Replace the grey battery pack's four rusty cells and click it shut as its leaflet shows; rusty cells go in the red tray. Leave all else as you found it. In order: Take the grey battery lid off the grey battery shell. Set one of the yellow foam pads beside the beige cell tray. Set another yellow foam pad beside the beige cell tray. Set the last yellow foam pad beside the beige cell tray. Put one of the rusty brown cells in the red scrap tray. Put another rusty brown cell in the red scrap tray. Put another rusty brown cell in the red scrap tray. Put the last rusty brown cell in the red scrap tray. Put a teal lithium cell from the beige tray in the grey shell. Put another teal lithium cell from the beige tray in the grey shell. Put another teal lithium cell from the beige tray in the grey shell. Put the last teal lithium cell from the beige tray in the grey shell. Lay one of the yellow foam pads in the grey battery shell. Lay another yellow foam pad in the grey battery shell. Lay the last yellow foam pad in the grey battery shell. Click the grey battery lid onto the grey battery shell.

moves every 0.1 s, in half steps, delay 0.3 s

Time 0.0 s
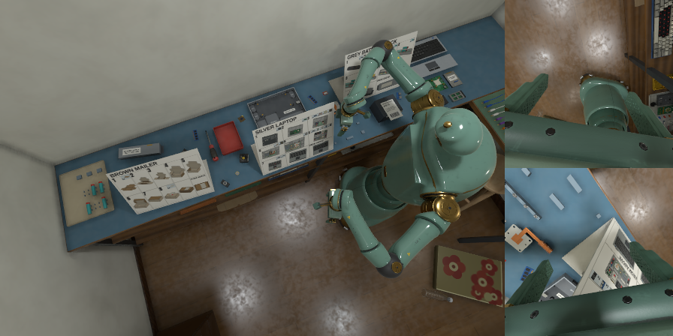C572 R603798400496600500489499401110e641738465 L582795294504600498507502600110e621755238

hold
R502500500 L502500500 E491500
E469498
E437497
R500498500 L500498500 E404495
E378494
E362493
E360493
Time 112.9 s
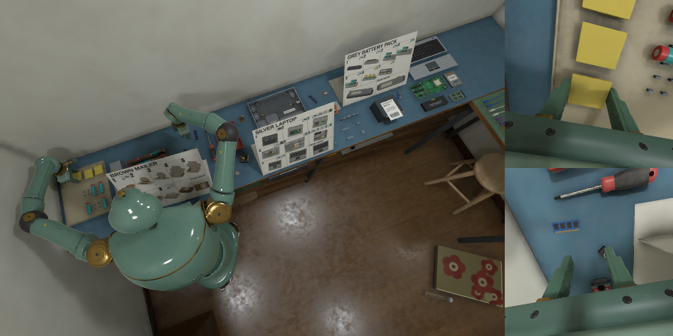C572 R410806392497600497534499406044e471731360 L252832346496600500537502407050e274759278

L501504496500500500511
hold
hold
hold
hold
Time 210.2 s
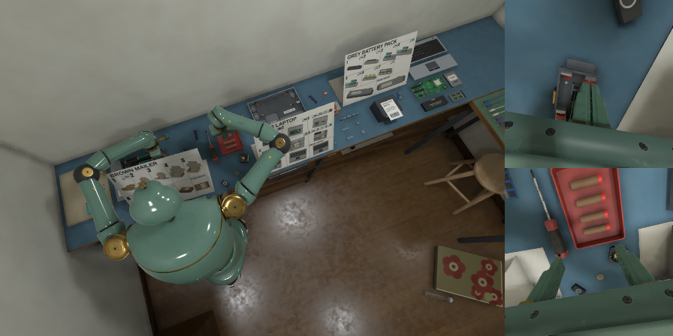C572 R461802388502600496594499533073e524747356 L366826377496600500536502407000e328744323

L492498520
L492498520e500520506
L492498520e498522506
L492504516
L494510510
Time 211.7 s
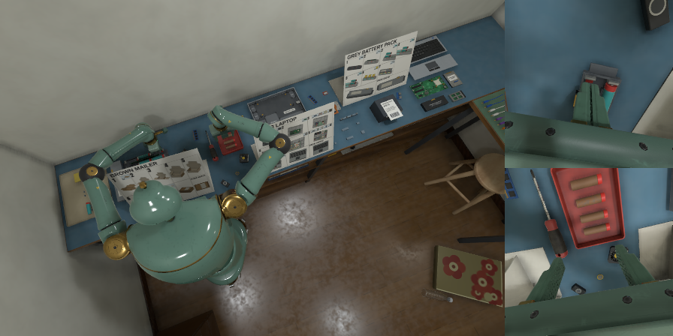C572 R461802388502600496594499533073e524747356 L363828385495600500536502407000e331748325

Le528472500
hold
hold
hold
L502498494498500499507
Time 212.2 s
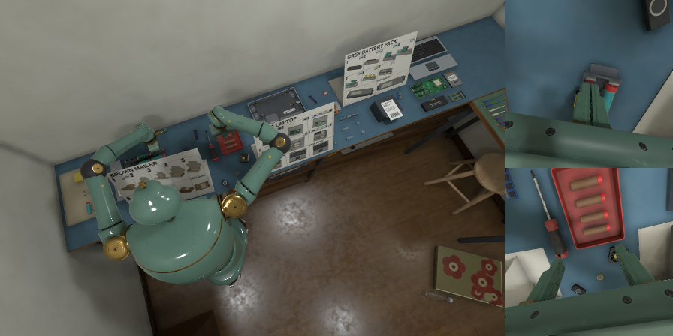C572 R461802388502600496594499533073e524747356 L363828384495600500536502407000e338740325

L506496485496500499513e490504498
L509498478494500498500e483506495
L510500474493498497509e482510497
L511500472491500496500e481510495
L511502472493500497500e486508497
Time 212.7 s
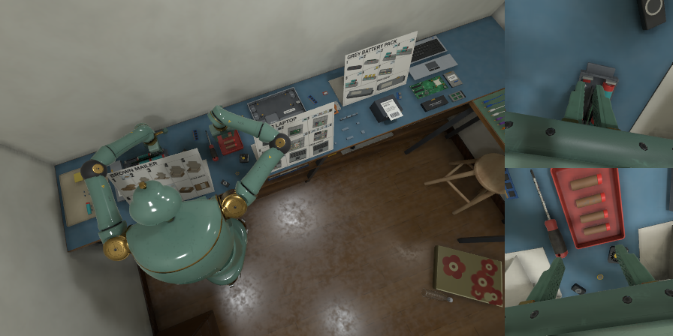C572 R461802388502600496594499533073e524747356 L364827382496600498536500407013e336740325

L507506481496500499500e489512500
L502510494498500499500
hold
L502500501
hold
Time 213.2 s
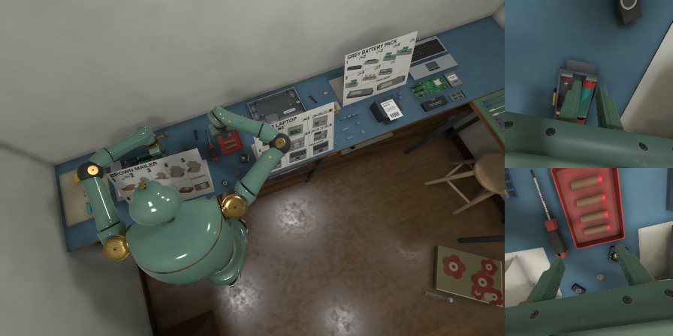C572 R461802388502600496594499533073e524747356 L366829376498600492536494407022e332743325

hold
L499502497
L499504497e489514500
L499506497e487518499
L497508497e489516500
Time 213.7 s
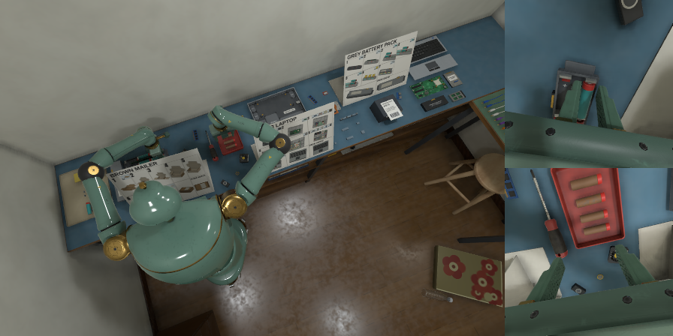C572 R461802388502600496594499533073e524747356 L366829377498600492536493407022e333744325

L499508497e491514501
L499512497e491516501
L500508500e494514500
L500504500e496512500
Le497510501
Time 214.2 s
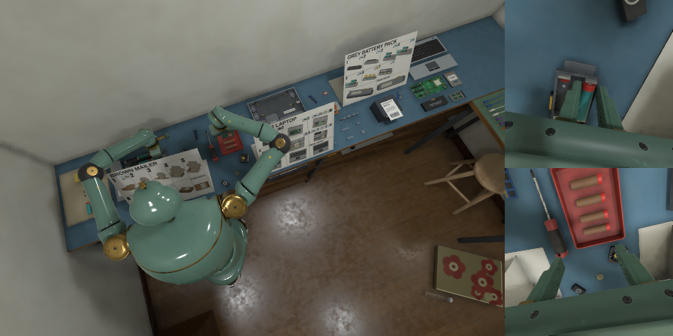C572 R461802388502600496594499533073e524748356 L366832376498600492536493407022e329748325

hold
hold
hold
L501504498507500503500e489502496
L501504498516500504500e480502490
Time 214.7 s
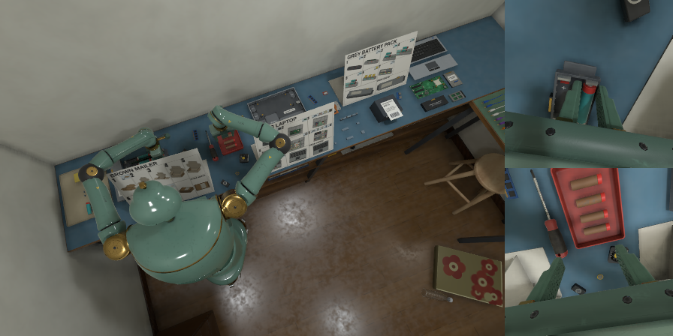C572 R461802388502600496594499533073e524747356 L365832376498600492536493407022e329750325

L501504498512500503500e486502492
Le496504499
hold
hold
hold
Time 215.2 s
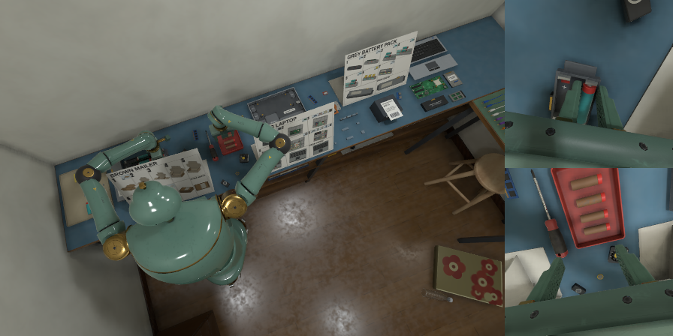C572 R461802388502600496594499533073e524747356 L365832376496600500536501407022e326750323

L501504498500500500493
hold
L500504500500500500493
hold
L502504501500500500493
hold
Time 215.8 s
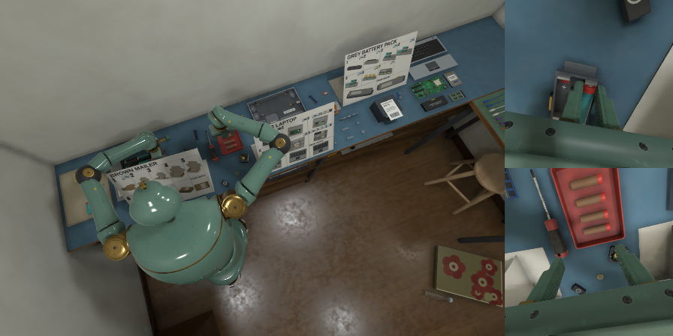C572 R461802388502600496594499533073e524747356 L366832376496600500536501407017e326750323

hold
L500500500
L500498500
L500492500
L500488500
L500486500
L502488501
L503490499
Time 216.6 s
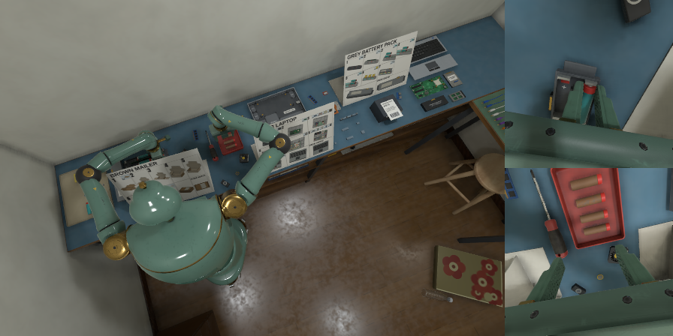C572 R461802388502600496594499533073e524747356 L366832376496600500536501407017e326749323

L501492496
hold
hold
L500498500
hold
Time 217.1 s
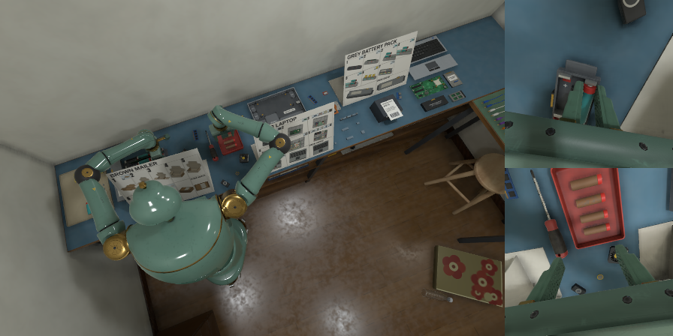C572 R461802388502600496594499533073e524747356 L366829376496600500536501407017e326748323

hold
hold
L501496498
L499492497
L498486499
L497482501
